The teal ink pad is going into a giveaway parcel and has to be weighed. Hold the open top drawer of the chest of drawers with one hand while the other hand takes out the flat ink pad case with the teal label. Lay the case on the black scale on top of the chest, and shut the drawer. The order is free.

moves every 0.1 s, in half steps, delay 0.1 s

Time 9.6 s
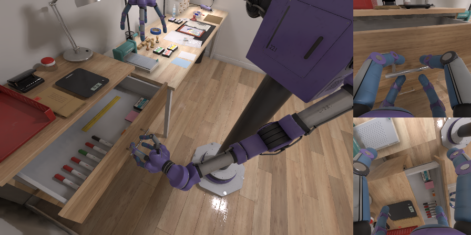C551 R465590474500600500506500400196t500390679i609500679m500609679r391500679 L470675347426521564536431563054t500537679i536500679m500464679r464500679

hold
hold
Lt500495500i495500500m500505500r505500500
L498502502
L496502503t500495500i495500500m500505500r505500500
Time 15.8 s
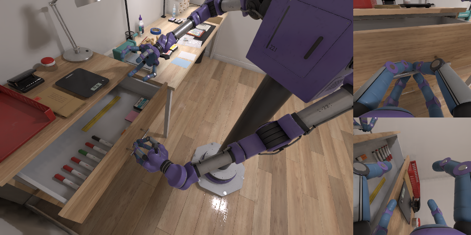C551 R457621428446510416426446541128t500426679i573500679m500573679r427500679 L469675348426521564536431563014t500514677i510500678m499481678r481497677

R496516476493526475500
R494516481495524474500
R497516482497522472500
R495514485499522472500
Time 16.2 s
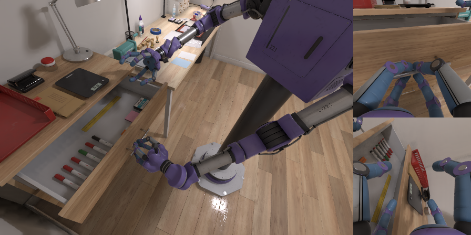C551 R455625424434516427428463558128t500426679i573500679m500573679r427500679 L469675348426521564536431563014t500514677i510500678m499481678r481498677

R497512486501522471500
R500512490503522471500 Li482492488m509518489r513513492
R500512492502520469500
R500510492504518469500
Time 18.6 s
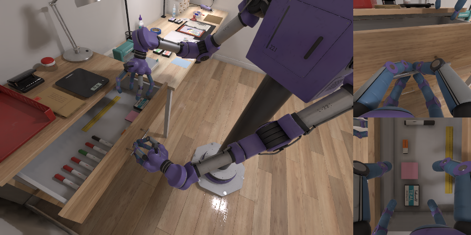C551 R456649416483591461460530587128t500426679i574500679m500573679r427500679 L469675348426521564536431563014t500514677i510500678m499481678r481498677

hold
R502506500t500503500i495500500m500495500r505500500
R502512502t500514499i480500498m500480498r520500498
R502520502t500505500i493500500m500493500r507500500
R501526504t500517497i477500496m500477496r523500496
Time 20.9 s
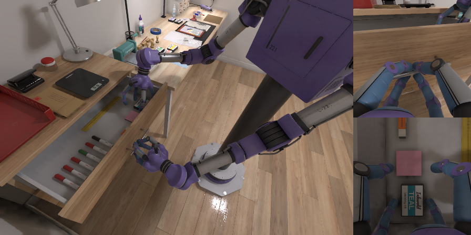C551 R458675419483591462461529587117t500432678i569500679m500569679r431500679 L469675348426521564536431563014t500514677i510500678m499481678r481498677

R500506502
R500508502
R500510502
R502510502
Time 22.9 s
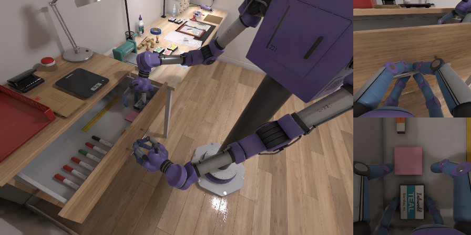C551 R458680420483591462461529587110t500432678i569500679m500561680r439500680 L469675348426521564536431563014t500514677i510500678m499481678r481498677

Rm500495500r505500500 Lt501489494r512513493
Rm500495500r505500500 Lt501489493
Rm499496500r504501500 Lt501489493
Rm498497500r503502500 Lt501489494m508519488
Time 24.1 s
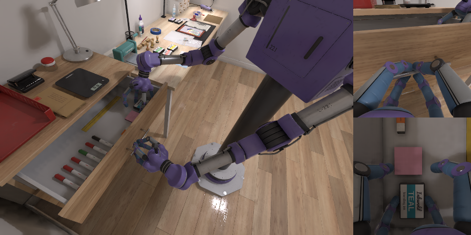C551 R458680420483591462461529587108t500432678i569500679m501559680r441499680 L469675348426521564536431563014t500514677i510500678m499481678r481498677

R500490498 Lt501489493
R500486498 Lt501489494
R500482498 Lt502489494
R500480500 Lt502489494
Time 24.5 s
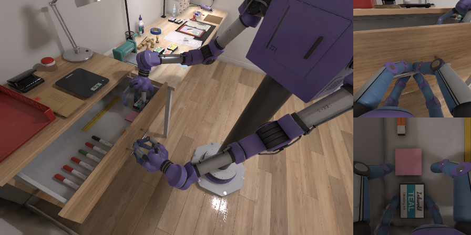C551 R458678419482591462461530587108t500432678i569500679m501559680r441499680 L469675348426521564536431563014t500514677i510500678m499481678r481497677

R500480500 Lt502489493
R500482498 Lt502489493
R499488496 Lt502489493
R500492498 Lt502489494
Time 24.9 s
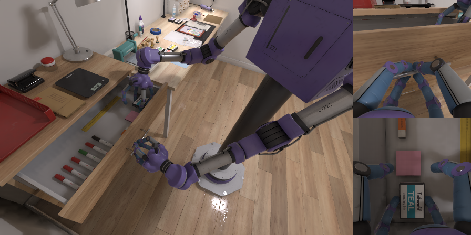C551 R458674419482591462461529587108t500432678i569500679m501559680r441499680 L469675348426521564536431563014t500514677i510500678m499481678r481497677

Lt502489494
Lt502489494
Lt502489493
Lt502489493
R502498500 Lt502489493r511513494
R502496500 Lt502489494
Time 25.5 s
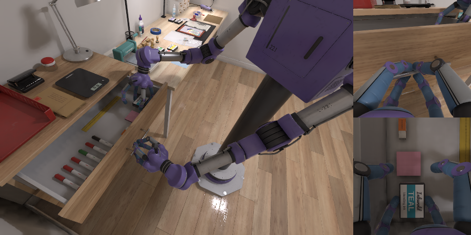C551 R458673419483591462461529587108t500432678i569500679m501559680r441499680 L469675348426521564536431563014t500514677i510500678m499481678r481497677

R500494500 Lt502489494
R500488500 Lt502489494
R500482498 Lt502489493
R500476498 Lt502489493
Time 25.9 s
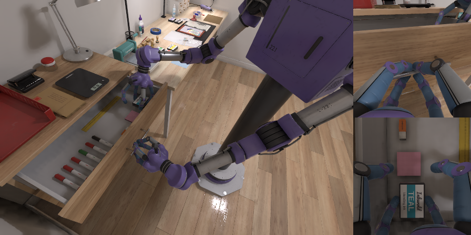C551 R458672419483591462461530587108t500432678i569500679m501559680r441499680 L469675348426521564536431563014t500514677i510500678m499481678r481498677

R500470500 Lt502489493
R500464500 Lt502489494
R498460498 Lt502489494
R497456496 Lt502489494
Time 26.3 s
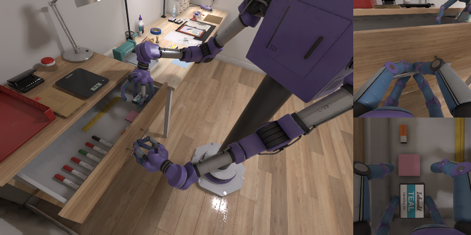C551 R458666419482591462461529587108t500432678i569500679m501559680r441499680 L469675348426521564536431563014t500514677i510500678m499481678r481497677

R497454496 Lt502489493
R497450496 Lt502489493
R497448494 Lt502489493
R497448493 Lt502489493
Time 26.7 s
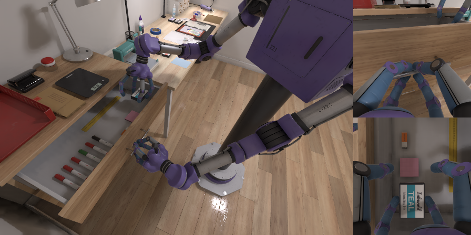C551 R458656418482591462461529587108t500432678i569500679m501559680r441499680 L469675348426521564536431563014t500514677i510500678m499481678r481497677

R495448493 Lt502489494
R492448491 Lt502489494
R490448490 Lt502489494
R488450488 Lt502489493
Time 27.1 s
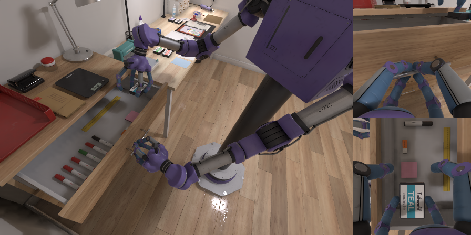C551 R456645416482591462461529587108t500432678i569500679m501559680r441499680 L469675348426521564536431563014t500514677i510500678m499481678r481498677

R486452488 Lt502489493
R484456489 Lt502489493
R479458488 Lt502489494
R475460486 Lt502489494
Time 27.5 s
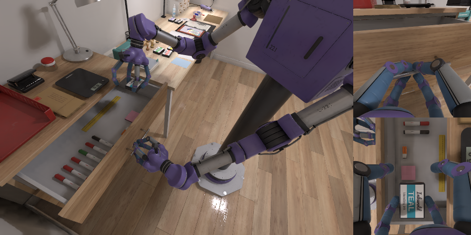C551 R453634414482591461461530587108t500432678i569500679m501559680r441499680 L469675348426521564536431563014t500514677i510500678m499481678r481497677

R473464487500502500500 Lt502489494
R471468487500504500500 Lt502489493
R467472488500506500500 Lt502489493
R461474489500508500500 Lt502489493
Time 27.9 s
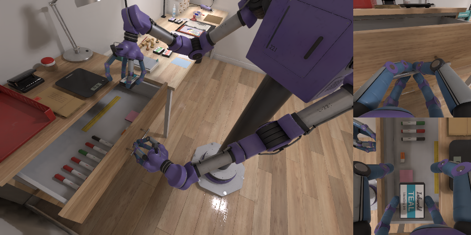C551 R447627411482591462462530588108t500432678i569500679m501559680r441499680 L469675348426521564536431563014t500514677i510500678m499481678r481497677

R459478489500510500500 Lt502489493
R455482490500514502500 Lt502489494
R453486491500516502500 Lt502489494
R449488491502516502500 Lt502489494
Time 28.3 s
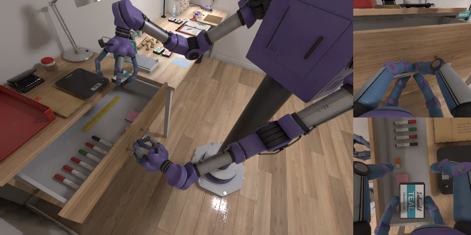C551 R438622409480591463469530590108t500432678i569500679m501559680r441499680 L469675348426521564536431563014t500514677i510500678m499481678r481497677

R448492494502518502500 Lt502489493
R446494496500520502500 Lt502489493
R443498499500522502500 Lt502489493
R443500501500522502500 Lt502489494
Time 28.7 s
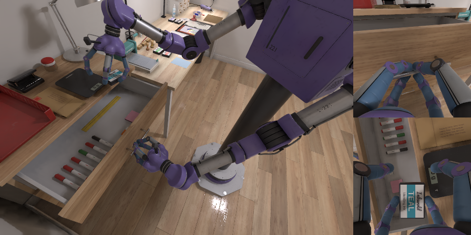C551 R427620408476591466481530594108t500432678i569500679m501559680r441499680 L469675348426521564536431563014t500514677i510500678m499481678r481497677

R443502501500524502500 Lt502489494
R444504505501526504500 Lt502489494
R444506507501526504500 Lt502489493
R447506508500524502500 Lt502489493
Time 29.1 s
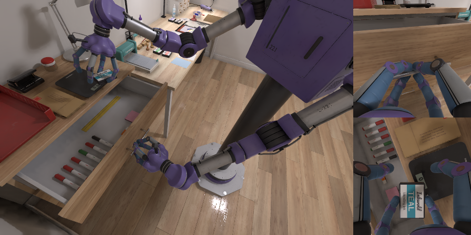C551 R414621408470591471498530595108t500432678i569500679m501559680r441499680 L469675348426521564536431563014t500514677i510500678m499481678r481498677

R447506510500526502500 Lt502489493
R449508510501526504500 Lt502489494
R451510511501526504500 Lt502489494
R457510510500526502500 Lt502489494
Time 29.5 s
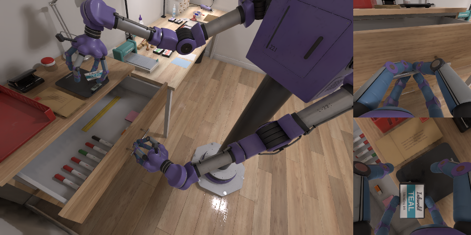C551 R403622410466591477515530594108t500432678i569500679m501559680r441499680 L469675348426521564536431563014t500514677i510500678m499481678r481497677

R461510509500526502500 Lt502489493
R463510511500524502500 Lt502489493
R466510513501522504500 Lt502489493
R470510512501522504500 Lt502489494
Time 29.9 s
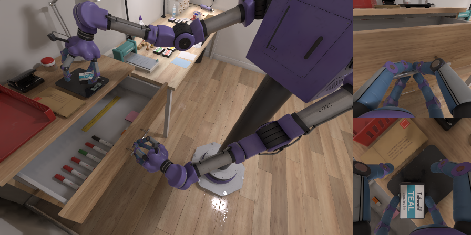C551 R394625412462591483532530590108t500432678i569500679m501559680r441499680 L469675348426521564536431563014t500514677i510500678m499481678r481497677

R474512511502522502500 Lt502489494
R476510511502520502500 Lt502489494
R479510508500518502500 Lt502489493
R483510507500516502500 Lt502489493
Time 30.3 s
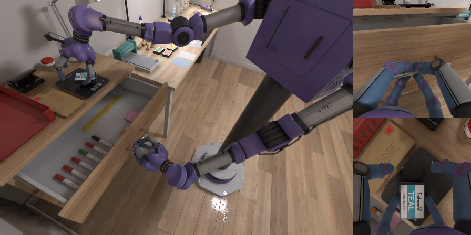C551 R388627415459591490545529584108t500432678i569500679m501559680r441499680 L469675348426521564536431563014t500514677i510500678m499481678r481498677

R487510507500514500500 Lt502489493
R491508506500512500500 Lt502489494
R493508505500510502500 Lt502489494
R493508503500506502500 Lt502489494
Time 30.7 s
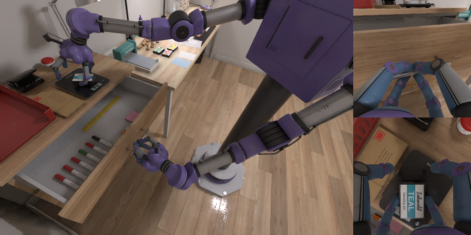C551 R385629416459591494554530579108t500432678i569500679m501559680r441499680 L469675348426521564536431563014t500514677i510500678m499481678r481497677

R495508505502504500500 Lt502489493
R496504503500504500500 Lt502489493
R498504502 Lt502489493
R498504500 Lt502489494
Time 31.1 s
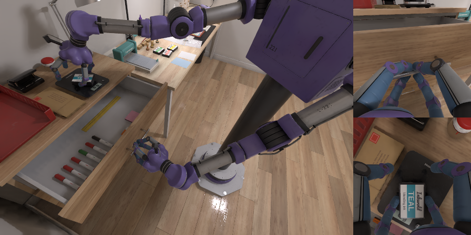C551 R384631417458591496557530577108t500432678i569500679m501559680r441499680 L469675348426521564536431563014t500514677i510500678m499481678r481497677

R498502500 Lt502489494
R498502500 Lt502489494
Lt502489493
Lt502489493
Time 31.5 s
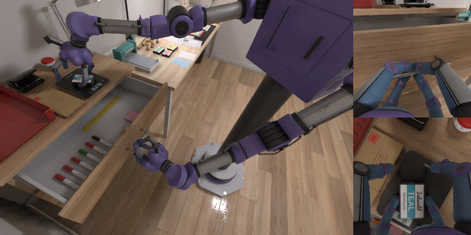C551 R383632417458591496557530576108t500432678i569500679m501559680r441499680 L469675348426521564536431563014t500514677i510500678m499481678r481498677

Lt502489493
Lt502489494
Lt502489494
Lt502489494
Lt502489493
Lt502489493
R500502500 Lt502489493
R500504502 Lt502489494
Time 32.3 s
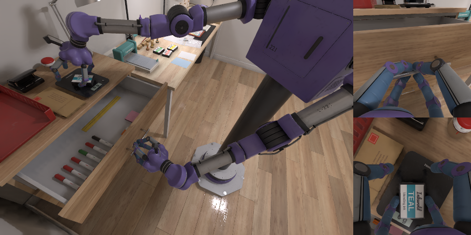C551 R383632417458591496557530576108t500432678i569500679m501559680r441499680 L469675348426521564536431563014t500514677i510500678m499481678r481497677

R500504502 Lt502489494
R498504502 Lt502489494
Lt502489493
R498502500 Lt502489493
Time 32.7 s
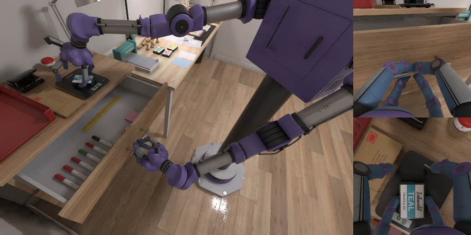C551 R383633418458591496557530576108t500432678i569500679m501559680r441499680 L469675348426521564536431563014t500514677i510500678m499481678r481498677

R498504500 Lt502489493
Lt502490494
R500504500 Lt502490494
R500500500 L500500500500500500500t502489494
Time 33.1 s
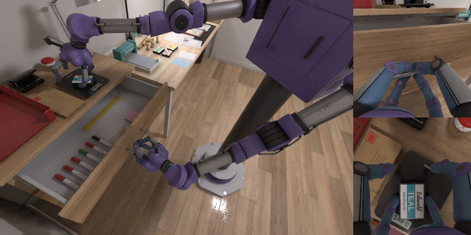C551 R383633418458591496557530576107t500432678i569500679m501558680r442499680 L469675348426521564536431563014t500514677i510500678m499481678r481498677

Lt502489494
R500500500 Lt502489494
Lt502489493
Lt502489493
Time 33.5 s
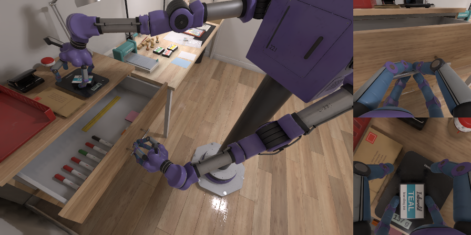C551 R383633418458591496557530576107t500432678i569500679m501558680r441499680 L469675348426520565536431563013t500514677i510500678m499481678r481497677

Lt502489493
Rm500511500r489500500 Lt502490494
Rm500512501r488500501 Lt502490494
Rm500513501r487500501 Lt502490494
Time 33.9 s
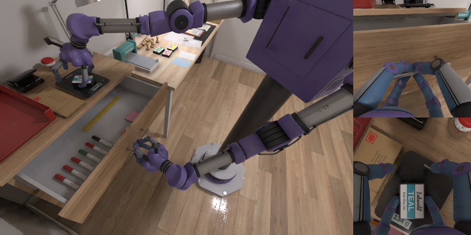C551 R383633418458591496557530576109t500432678i569500679m501560680r440499680 L469675348427520565536431563013t500514677i510500678m499481678r481497677

Rm500510499r490500499 Lt502490494
Rm499508499r492501499 Lt502490494
Rm499506498r494502498 Lt502490494
Rm498502498r498502498 Lt502490494
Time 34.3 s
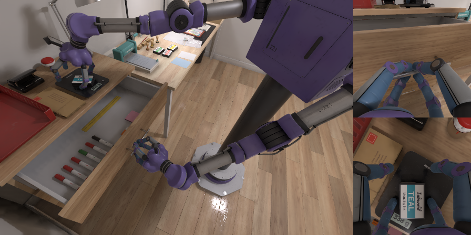C551 R383633418458591496557530576120t500432678i569500679m501571680r428499680 L469675348427521565536431563013t500514677i510500678m499481678r481498677

Rm498498499r502502499 Lt502490494
Rm498494500r506502500 Lt502490494
Lt502490494
Lt502490494
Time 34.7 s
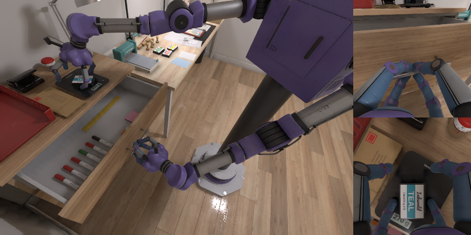C551 R383633418458591496557530576120t500432678i569500679m500571678r429500678 L469675348427520565536431563013t500514677i510500678m499481678r481497677

Rm502499502r501498502 Lt502490494
Rm504498502r502496502 Lt502490494
R500500500m505498502r502495502 Lt501494496i489496493m504512493r507507496
Rm504500501r500496501 Lt500499499i498499499m501502499r501501499
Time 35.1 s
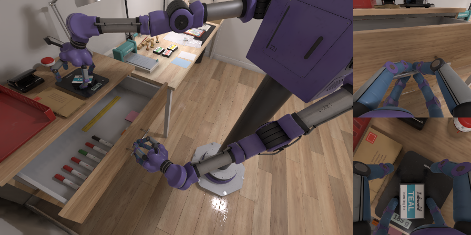C551 R383633418458591496557530576116t500432678i569500679m501567680r433499680 L469675348427520565536431563013t500514677i510500678m499481678r481497677

Rm500502500r498499500 Lt500502500i502500500m500498500r498500500
Rm497502499r497502499 Lt500504500i504499500m501496500r496501500
Rm496502499r498504499 Lt500508501i512499500m501492500r492502501
R500500500m494503498 Lt500521501i531499500m502478500r477503501
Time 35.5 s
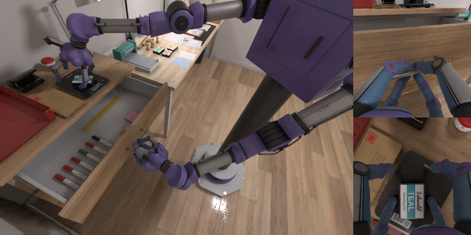C551 R383633418458591496557530576116t500432678i569500679m503568681r432496681 L469675348426521564536431563019t500517677i512500678m498478678r478497677

Rm494504498r498504499 Lt500532501i536500500m501468500r468502501
Rm497503499r498503499 Lt500527501i532500501m501473501r473501501
R500500500m501501500 Lt500518501m500485501r486501501
Rm505500502
